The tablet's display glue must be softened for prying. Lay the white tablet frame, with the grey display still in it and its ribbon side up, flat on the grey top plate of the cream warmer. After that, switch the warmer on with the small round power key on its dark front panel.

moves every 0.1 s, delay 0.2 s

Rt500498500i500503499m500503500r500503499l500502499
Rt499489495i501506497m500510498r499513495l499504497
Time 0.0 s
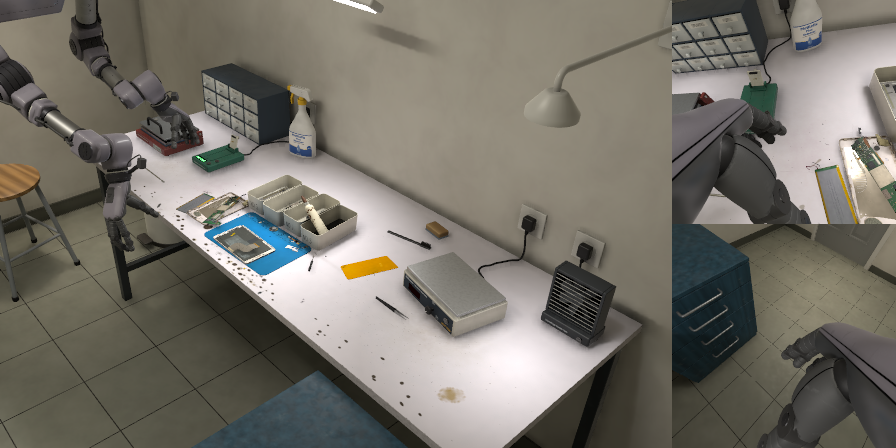C533 R382746609548587512458535416096t515488623i526605624m505606625r484606622l460602603e298664652 L383745737518592464465472411096t515512623i526395624m505394625r484394622l460398603e301680781

Rt498483492
Rt498485492i501505497m500508498r499513494l499504497
Rr499512493
Rr499512493
Ri501506497m500501500r499511492
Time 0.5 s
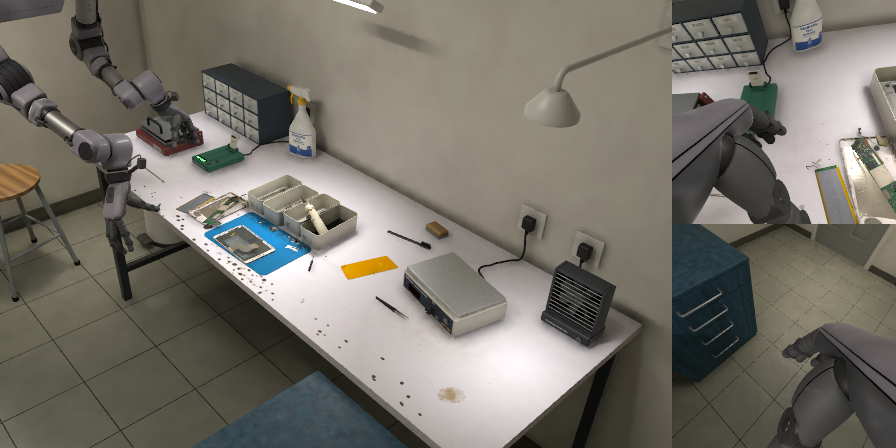C533 R382746609548587512458535416096t513471614i526608623m505617623r482623615l460604602e298664652 L383745737518592464465472411096t515512623i526395624m505394625r484394622l460398603e301680781

Rr499511491l499504497
Rr499511491
Rt500499500i501506497r499508493
Rr499505495
Rr500504496l499504497
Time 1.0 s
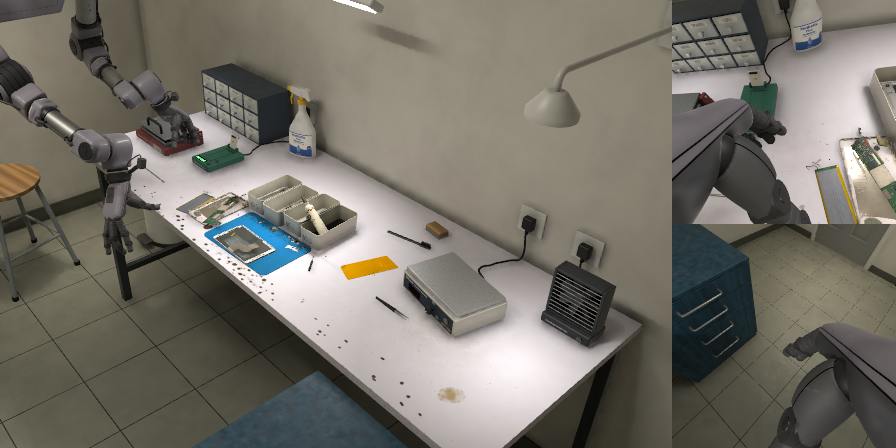C533 R382746609548587512458535416096t513470614i527611622m505618623r480641601l460605601e298664652 L383745737518592464465472411096t515512623i526395624m505394625r484394622l460398603e301680781

Ri501505497
Ri501505497
R500498493498502498500l499504497 L502498499
R501494481494505494500i501505497 L506496497499500499500
R502488466489508489500i501505497l499504497 L510492495499501497500
R502482455486511485500l499504497 L513489493498501496500
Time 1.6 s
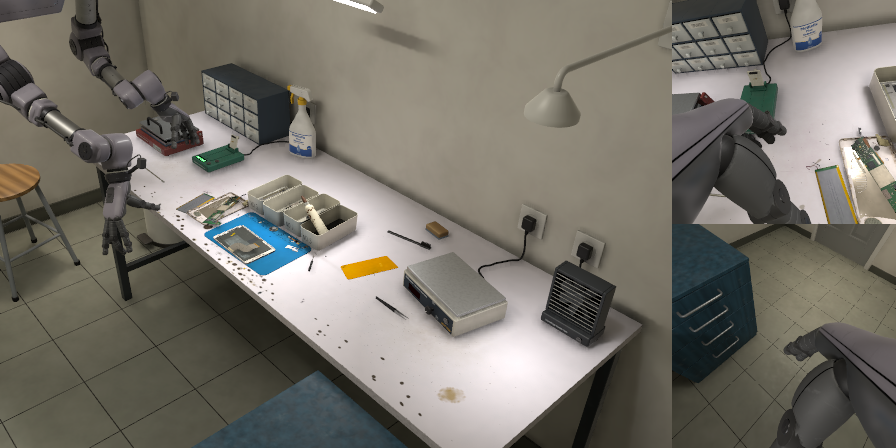C533 R382745607550586509457534416096t513471615i527613621m505618623r480645597l459607600e297664652 L383745737518591464465472411096t515512623i526395624m505394625r484394622l460398603e302680781

R502476451484512482500i501505497 L515487492498501496500
R502472451484511481500l499504497 L516487491498501496500
R502468454484509479500i501505497l499504497 L515487492498501496500
R501465456485507477500i501505497 L513487492498501496500
R501464462486505477500l499503497 L513487492498501495500
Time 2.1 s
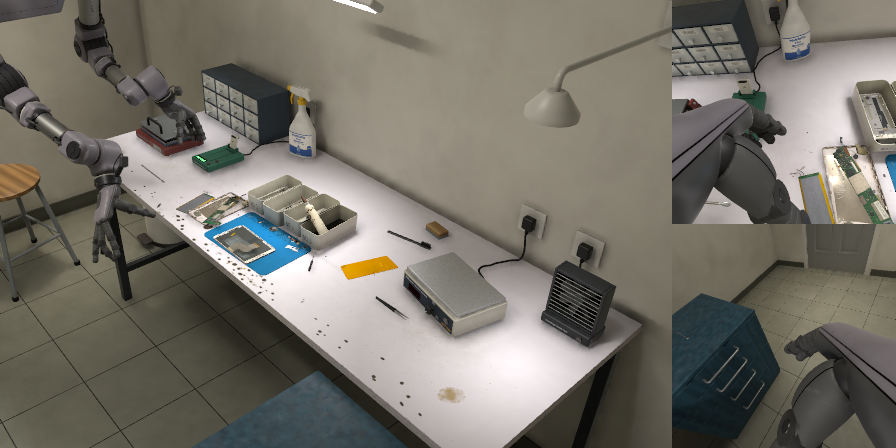C533 R384733582571567479451526417096t513471615i527614621m505618623r480645597l458611597e293666649 L391739733523589461461471412096t515512623i526395624m505394625r484394622l460398603e306681780

R500461465486503476500i501505497l499503497 L514486492497501495500
R500458470487500475500i501505497l499503497 L513487492497501496500
R500457474488497475500 L513486492498501496500
R500456479490495475500i501505497l499503497 L512486491498501496500
R500454483492492475500i501505497l499503497 L512485491497501496500
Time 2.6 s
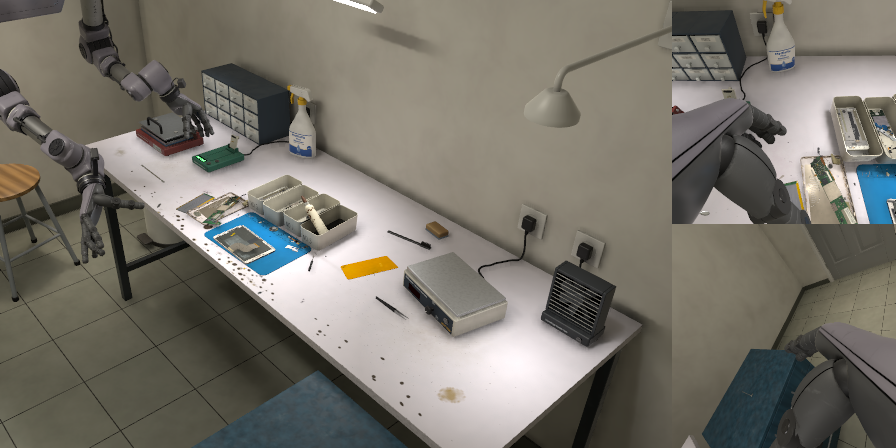C533 R386711563590524464458526413096t513471615i527616620m505618623r480645597l458614594e289668645 L398732729529585456457471414096t515512623i526395624m505394625r484394622l460398603e310682780

R499457490494488476500l499503497 L511486493497501497500
R498458495496485478500i501505497l499503497 L511486493498501496500
R498466500498485482500i501505497l499503497e492504497 L509488493498501496500
R498475502499488488500i501505497l499503497e499503505 L506492494
R499485504501490493500i501505497l499503496e501503506 L505494497499500499500
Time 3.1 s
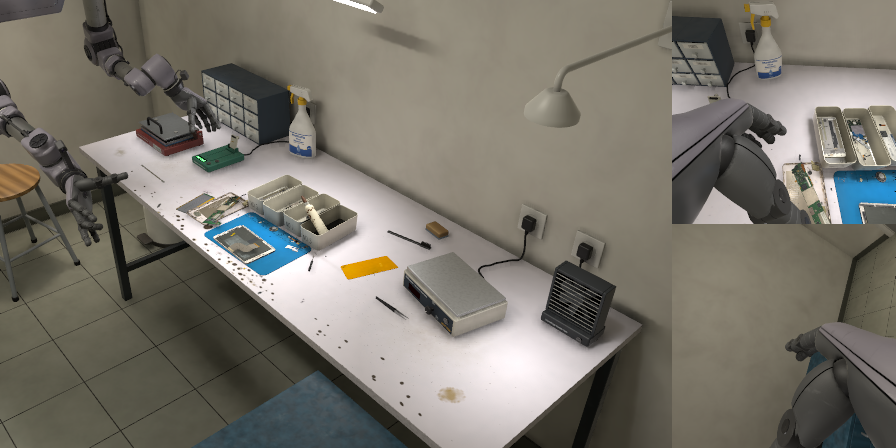C533 R386686558596479484490528404096t513471615i527619618m505618623r480645597l457618591e284670642 L404724724534581452453470417096t515512623i526395624m505394625r484394622l460398603e313683779

R499487504502491494500i501505497l499503496e496503501 L504494497499500499500
R498488503502491494500i501505497l499503496e493502496 L503494497499500498500
R497486505503489494500i501505496e492502495 L504493496499500498500
R496484509506483495500i501505496 L507490494498501497500
R495483513510478497500l499503496 L509486492497501497500
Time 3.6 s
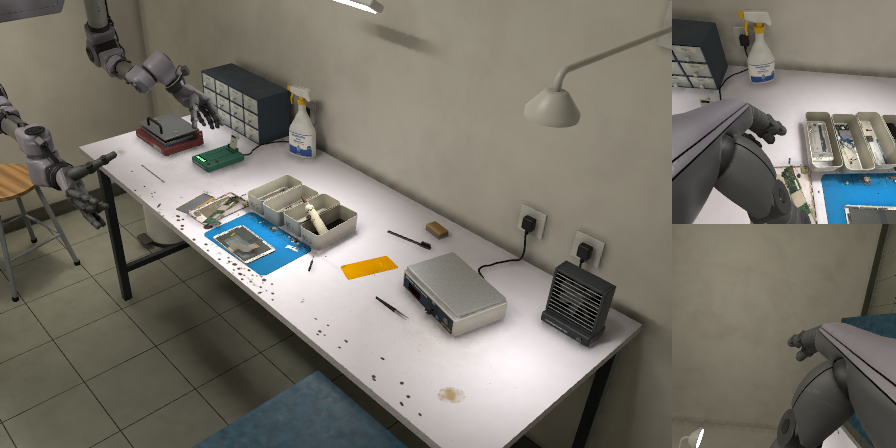C533 R385679560595469499508530405096t513471615i528625615m505618623r480645597l456620589e282671642 L406721723536579451453470417096t515512623i526395624m505394625r484394622l460398603e315684778

R493490515513477501500i501505496 L509485492497501496500
R490496515516479505500 L509485493497501496500
R488502513519482509500i501505496l499503496 L508486493497501496500
R486507510520486513500 L508485493497500497500
R484510507520490516500i501505496 L508484492497500497500
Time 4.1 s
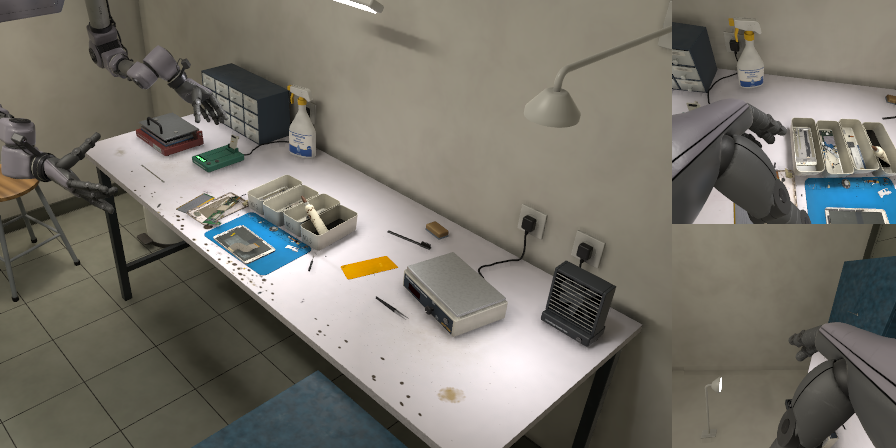C533 R381674568591467525539550423096t513471615i528627613m505618623r480645597l456621587e277673641 L411714719540574446449469420096t515512623i526395624m505394625r484394622l460398603e318684778

R482513505520495517500l499503496 L508485492497501497500
R479515503520499518500i501505496 L507486493498501496500
R476515501520502519500i501505496 L507485493497500496500
R475514498519505520500l500500499 L506484492497500497500
R475513497517508519500i501504496 L506485493497501497500
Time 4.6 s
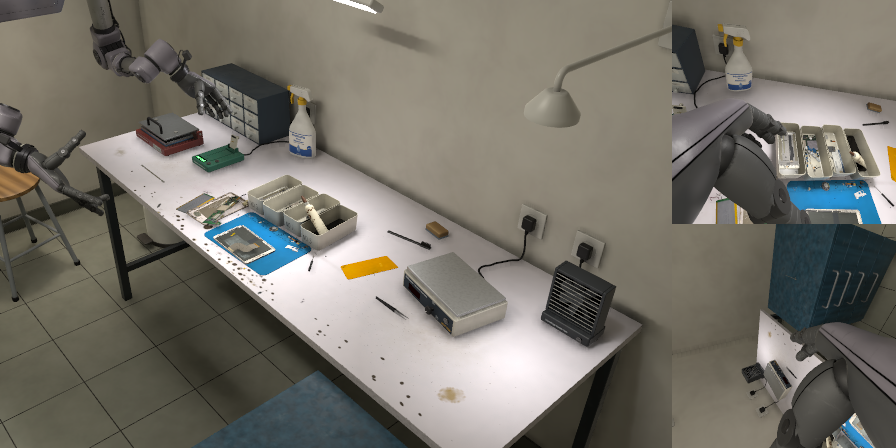C533 R371682571596487525523586455096t513471615i529633608m505618623r480645597l455625582e273675640 L415705715544568442447468422096t515512623i526395624m505394625r484394622l460398603e321685775

R472513496517511519500i501504496 L506485494497501497500
R470512496516513518500i501504496l500502497 L506485494497500497500
R470510495514515517500i501504496 L505485493497500497500
R469508495513516516500i501504496 L505485493497500497500
R467507495512518516500i501504496 L504486494497501497500
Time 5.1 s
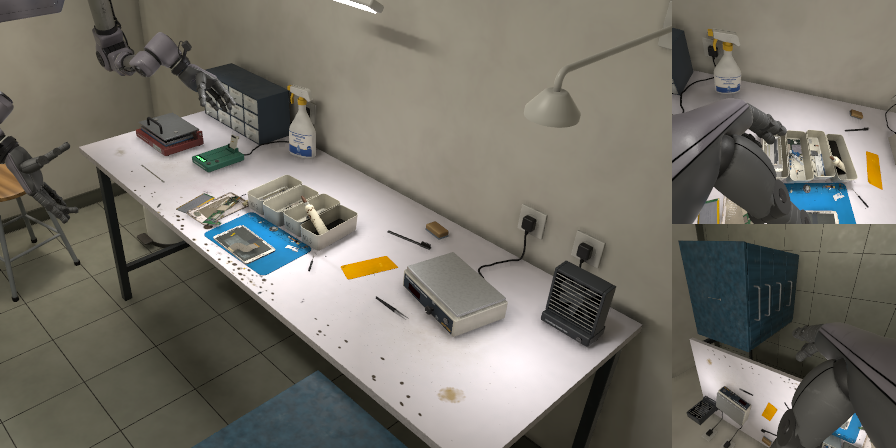C533 R356689568599515504486597482096t513471615i529637604m505618623r480645597l456623585e271676641 L418697711547563438444467424096t515512623i526395624m505394625r484394622l460398603e325686773

R465505495512520515500i500504495 L504485493497501496500
R465503496511521514500i500504495 L504485494497500497500
R468502497509519513500i500504495 L504486494497500497500
R474501498506516511500 L503489496497500498500
R482500500504512507500 L502492497498500498500
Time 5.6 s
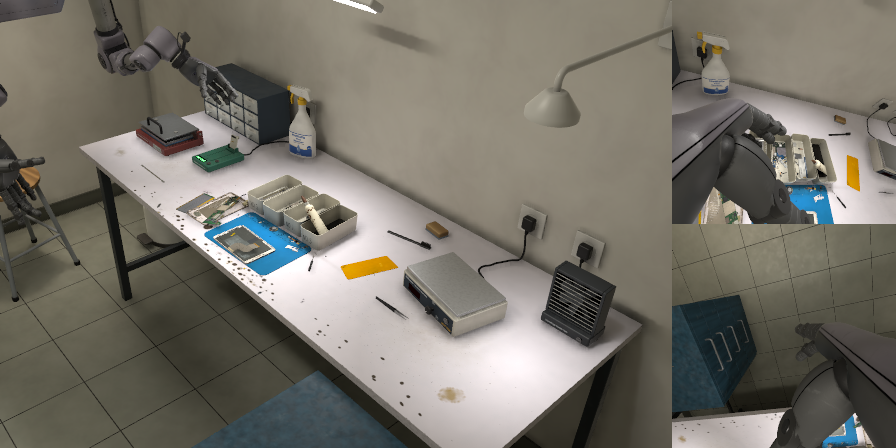C533 R339692565589540480461592508096t513471615i530640601m505618623r480645597l456623585e269677641 L420690708549558435442466426096t515512623i526395624m505394625r484394622l460398603e327686771

Ri500504495
R499500500
R501500499500500500500i500504495
Ri500502497
B500500502
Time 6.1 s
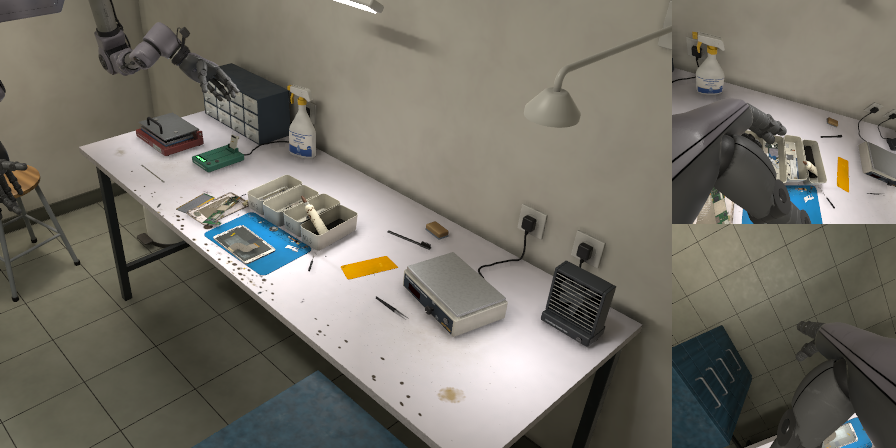C533 R333693565582548470455588518096t513471615i530645595m505618623r480645597l456623584e269677642 L421687707551555434441466427096t515512623i526395624m505394625r484394622l460398603e327686770

Ri500499501 B501499507
Ri500497503 B503498516
B505497526
B506496536
B507495545
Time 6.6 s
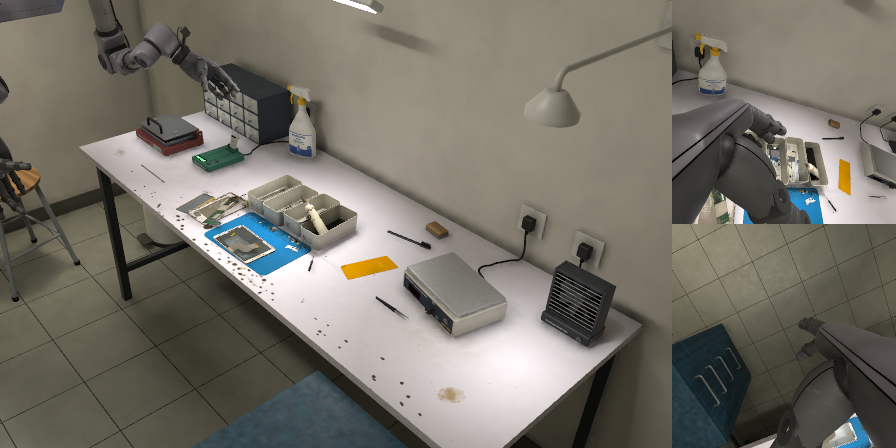C533 R339693566583548473455588516096t513471615i530643597m505618623r480645597l455623584e273677640 L421687712553555436444465424096t515512623i526395624m505394625r484394622l460398603e325686771

B509494553
B510493560
B511492567
L500500500500500500500 B512492573
B514491578
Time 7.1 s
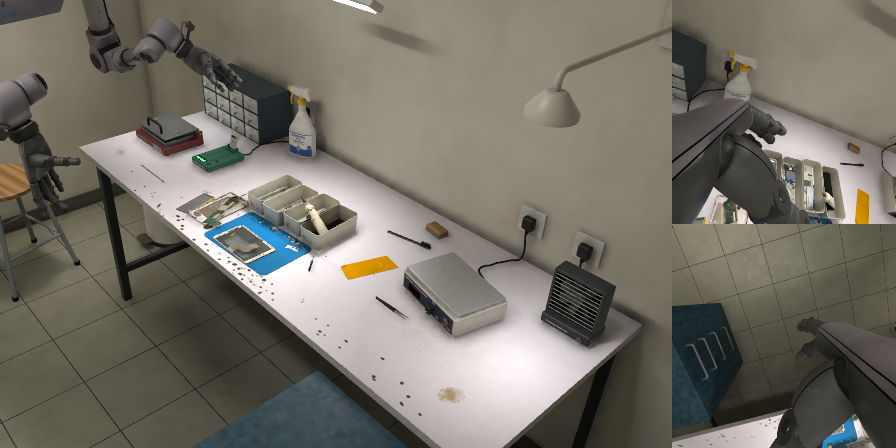C533 R366693574587548488452588508096t513471615i530643597m505618623r480645597l455623584e289677635 L422687732563555445458465416096t515512623i526395624m505394625r484394622l460398603e315686775

B514491582
B515491585
B515491585
B515490586
B514490587
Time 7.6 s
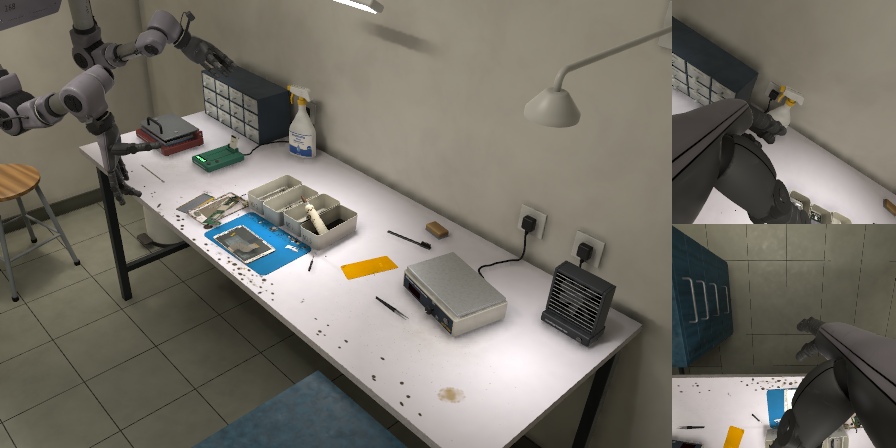C533 R409693600586548515452587493096t513471615i530643597m505618623r480645597l455623584e315677635 L413687767577555468486465407096t515512623i526395624m505394625r484394622l460398603e300686776

B514491586
B514492581
B513492575
B512492571
B511492567
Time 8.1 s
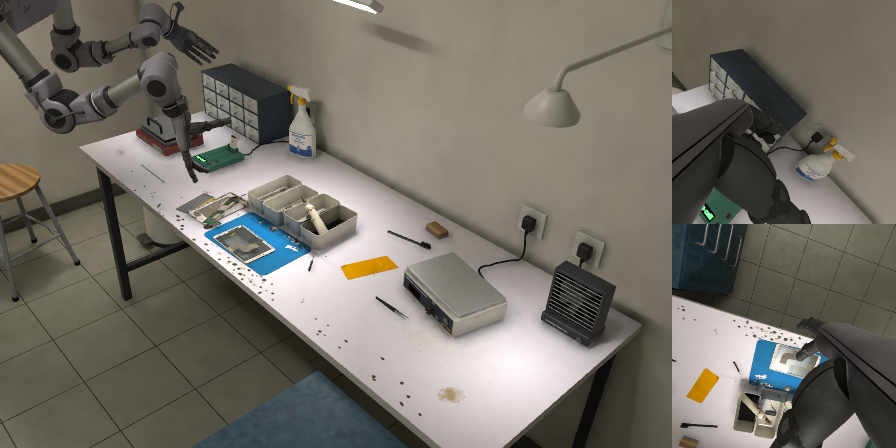C533 R438693632579548538456587481096t513471615i530643597m505618623r480645597l455624584e341677641 L397687795583555489511465407096t515512623i526395624m505394625r484394622l460398603e284686772

B510493560
B509494551
B508495544
B506496534
B504497525
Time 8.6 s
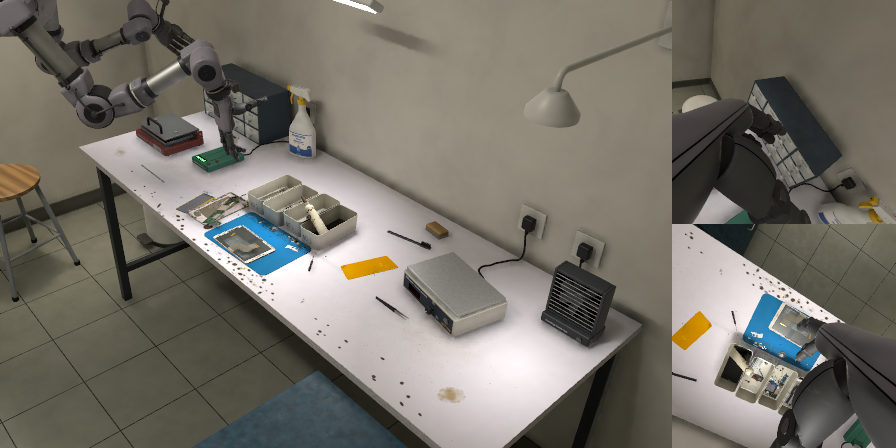C533 R455693665568548555461587471096t513471615i530643597m505618623r480645597l455624583e356677650 L378687814583555509532465412096t515512623i526395624m505394625r484394622l460398603e275686766

B502498516
hold
Rl500501499
hold
hold
